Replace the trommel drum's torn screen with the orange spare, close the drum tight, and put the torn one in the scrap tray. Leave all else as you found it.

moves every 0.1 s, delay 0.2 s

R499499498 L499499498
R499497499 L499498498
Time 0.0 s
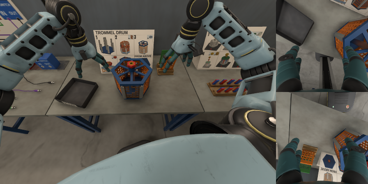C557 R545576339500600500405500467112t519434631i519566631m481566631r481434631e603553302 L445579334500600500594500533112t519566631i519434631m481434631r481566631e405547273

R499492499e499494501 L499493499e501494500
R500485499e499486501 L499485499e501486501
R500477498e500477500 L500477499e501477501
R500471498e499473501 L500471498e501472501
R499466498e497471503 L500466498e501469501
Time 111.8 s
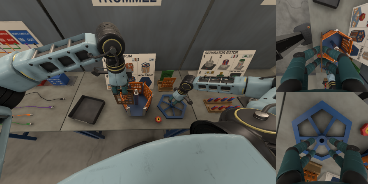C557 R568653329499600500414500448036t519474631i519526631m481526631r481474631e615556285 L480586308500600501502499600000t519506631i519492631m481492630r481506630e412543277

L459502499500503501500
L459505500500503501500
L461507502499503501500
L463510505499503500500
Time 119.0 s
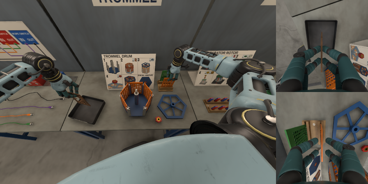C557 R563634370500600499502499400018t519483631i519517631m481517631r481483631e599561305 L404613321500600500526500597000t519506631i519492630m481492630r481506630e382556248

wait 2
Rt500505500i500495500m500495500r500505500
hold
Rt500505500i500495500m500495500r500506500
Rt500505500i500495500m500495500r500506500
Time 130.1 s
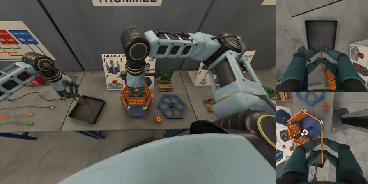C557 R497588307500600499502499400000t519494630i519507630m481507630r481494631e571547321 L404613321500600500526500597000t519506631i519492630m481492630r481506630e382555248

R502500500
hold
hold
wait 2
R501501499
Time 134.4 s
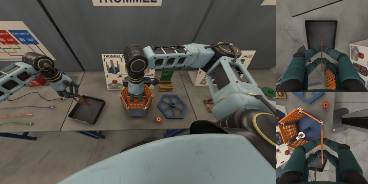C557 R498601308500600497502497400000t519493630i519507630m481507630r481494630e573553320 L404613321500600500526500597000t519506631i519492630m481492630r481506630e382555248

R501506499
R501507499
R500507499
R500507499
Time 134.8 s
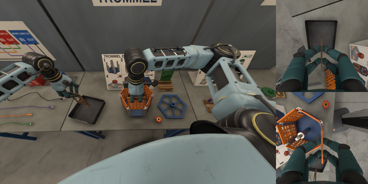C557 R498603308500600498502498400000t519493630i519507630m481507630r481494630e573554320 L404613321500600500526500597000t519506631i519492630m481492630r481506630e382555248

R500507499
R501506499
R502506499
R502506499
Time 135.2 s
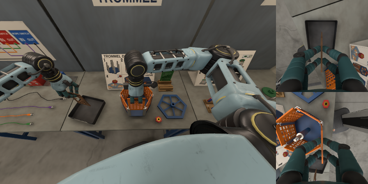C557 R497606308500600497502497400000t519493630i519507630m481507630r481494630e573556320 L404613321500600500526500597000t519506631i519492630m481492630r481506630e382555248

R501506499
R501506498
R501506498
R501506498
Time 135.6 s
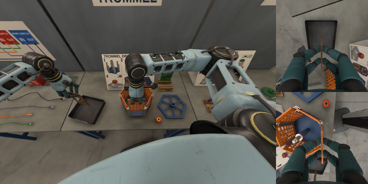C557 R498608308500600497502497400000t519493630i519507630m481507630r481494630e573557320 L404613321500600500526500597000t519506631i519492630m481492630r481506630e382555248

R501506499
R500506500
R501506500
R501507500
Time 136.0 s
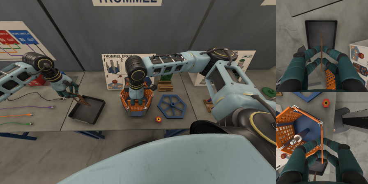C557 R498611307500600498502498400000t519493630i519507630m481507630r481494630e573558320 L404613321500600500526500597000t519506631i519492630m481492630r481506630e382555248

R501506499
hold
hold
hold
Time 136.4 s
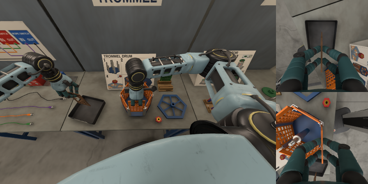C557 R498613308500600497502497400000t519493630i519507630m481507630r481494630e573559319 L404613321500600500526500597000t519506631i519492630m481492630r481506630e382555248

R501500499
R501502499
R501504499
R500506499
R500506499
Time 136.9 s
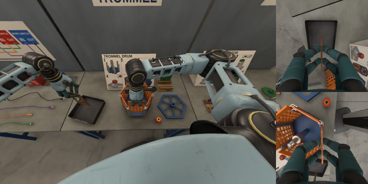C557 R498614308500600498502498400000t519493630i519507630m481507630r481494630e573559319 L404613321500600500526500597000t519506631i519492630m481492630r481506630e382555248

R500507499
R501507498
R501506498
R501506498
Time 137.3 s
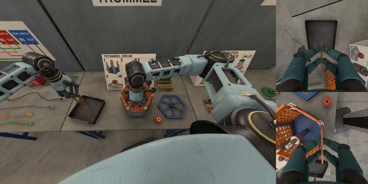C557 R498616308500600497502497400000t519493630i519507630m481507630r481494630e573560319 L404613321500600500526500597000t519506631i519492630m481492630r481506630e382555248

R501506499e499500500
R501506499e500500500
R501506499
R501506499
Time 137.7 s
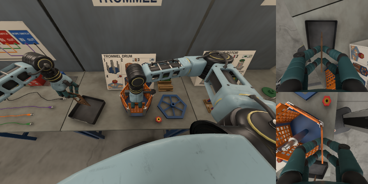C557 R498619307500600497502497400000t519493630i519507630m481507630r481494630e573561319 L404613321500600500526500597000t519506631i519492630m481492630r481506630e382555248

R501506499
R501506499
R501506498
R500507498
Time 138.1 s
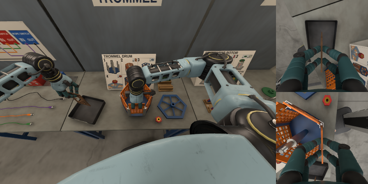C557 R498621308500600498502498400000t519493630i519507630m481507630r481494630e573562319 L404613321500600500526500597000t519506631i519492630m481492630r481506630e382555248

R500507499
R500506499
R501506499
R501506499
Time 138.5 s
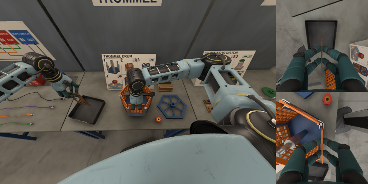C557 R498624307500600498501498400000t519493630i519507630m481507630r481494630e573563319 L404613321500600500526500597000t519506631i519492630m481492630r481506630e382555248

R501507499
R501507498
R501507498
R501507498
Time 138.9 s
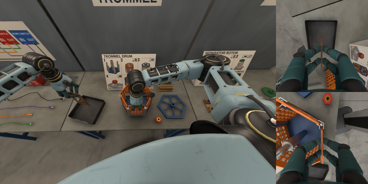C557 R498626307500600498502498400000t519493630i519507630m481507630r481494630e573564319 L404613321500600500526500597000t519506631i519492630m481492630r481506630e382555248

R501506499
R501504499
R501502499
R501502499
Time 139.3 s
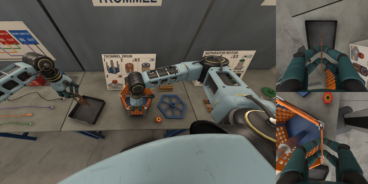C557 R498629307500600498501498400000t519493630i519507630m481507630r481493631e573565318 L404613321500600500526500597000t519506631i519492630m481492630r481506630e382555248

hold
R500502499
hold
R501502498
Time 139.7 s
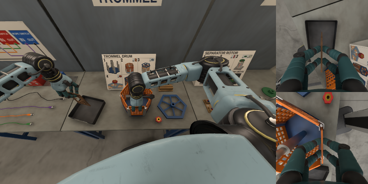C557 R498630307500600498501498400000t519493630i519507630m481507630r481493631e573566318 L404613321500600500526500597000t519506631i519492630m481492630r481506630e382555248

hold
R501502499
hold
R501502499
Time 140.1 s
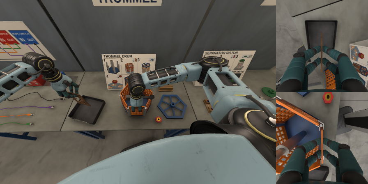C557 R498630307500600498501498400000t519493630i519507630m481507630r481493631e573566318 L404613321500600500526500597000t519506631i519492630m481492630r481506630e382555248

hold
R501503499499500500500
R501504499
R501499499500500500500
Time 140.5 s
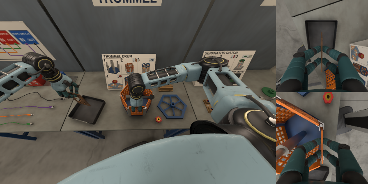C557 R498630308500600498501498400000t519493630i519507630m481507630r481493630e573566318 L404613321500600500526500597000t519506631i519492630m481492630r481506630e382555248

hold
hold
hold
hold
